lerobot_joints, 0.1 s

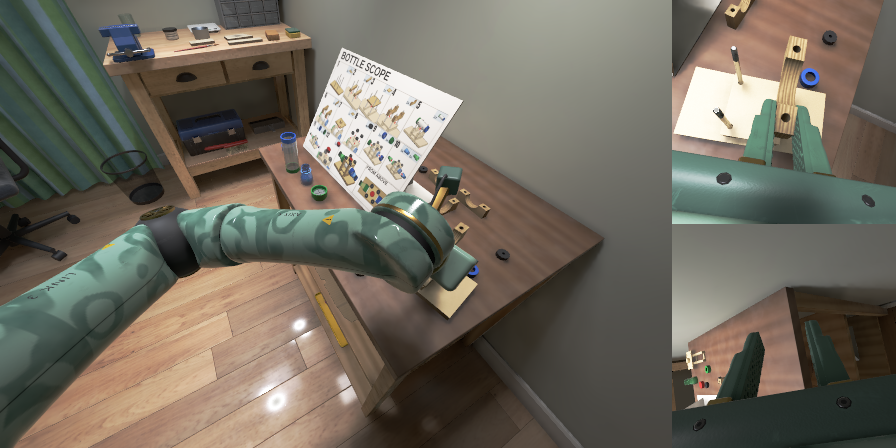R joints -20 51 66 129 90 -92 97, 417 -562 944, 74 -21 -64, -66 -41 -63, 38. L joints 84 3 -78 113 66 -101 -93, 466 -150 888, 50 -50 -71, -71 -70 -2, 16. Torso joints 189. Base. Head 3 48. Camera 215 4 1220, 67 3 -74, 5 -100 0
{"right_j1.pos": -19.8, "right_j2.pos": 50.7, "right_j3.pos": 65.6, "right_j4.pos": 128.6, "right_j5.pos": 89.6, "right_j6.pos": -92.3, "right_j7.pos": 97.4, "right_grip.pos": 35, "left_j1.pos": 84.1, "left_j2.pos": 2.7, "left_j3.pos": -78.3, "left_j4.pos": 113.2, "left_j5.pos": 66.3, "left_j6.pos": -100.7, "left_j7.pos": -93.1, "left_grip.pos": 14, "t1.pos": 189.3, "forward.pos": 0.0, "left.pos": 0.0, "turn_left.pos": 0.0, "pan.pos": 3.0, "tilt.pos": 47.7}

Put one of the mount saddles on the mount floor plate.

{"right_j1.pos": -19.8, "right_j2.pos": 50.7, "right_j3.pos": 65.6, "right_j4.pos": 128.6, "right_j5.pos": 89.6, "right_j6.pos": -92.3, "right_j7.pos": 97.4, "right_grip.pos": 35, "left_j1.pos": 83.3, "left_j2.pos": 3.1, "left_j3.pos": -78.9, "left_j4.pos": 113.1, "left_j5.pos": 65.0, "left_j6.pos": -99.7, "left_j7.pos": -93.7, "left_grip.pos": 0, "t1.pos": 189.3, "forward.pos": 0.0, "left.pos": 0.0, "turn_left.pos": 0.0, "pan.pos": 3.0, "tilt.pos": 47.7}
